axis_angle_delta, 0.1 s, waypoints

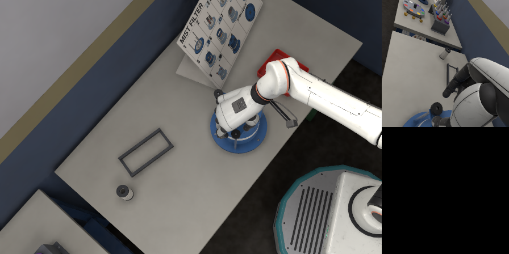R 563 -85 1077, 0 0 -100, 82 58 0, 29, tips 22 32 176, 22 101 178, 9 61 105, -14 57 94, -30 55 85. Camera 474 298 2308, 18 -27 -95, -95 -29 -9

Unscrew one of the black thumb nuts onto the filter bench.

position: -0.1 0.0 -0.6; gripper: 2.9; thumb: 0.0 0.0 0.0; index: 0.0 0.0 0.0; middle: 0.0 0.0 -0.1; ring: 0.0 0.0 -0.1; little: 0.1 0.0 0.0
